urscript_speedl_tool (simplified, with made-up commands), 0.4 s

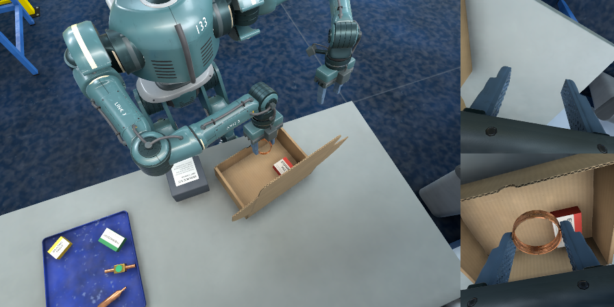R 100 748 370, 11 98 -17, 83 0 56, 53. L 314 698 528, 12 98 -17, 83 -1 56, 60. Base. Camera 876, -1 91 42, 100 1 0

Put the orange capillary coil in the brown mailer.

right: speedl(in_tool([0.032, 0.094, 0.193, 0.00, 0.00, 0.00]), a=5)
right: rq_move(149)
left: speedl(in_tool([0.000, 0.000, 0.000, 0.00, 0.00, 0.00]), a=5)
left: rq_move(115)
set_base([0.000, 0.000, 0.000])
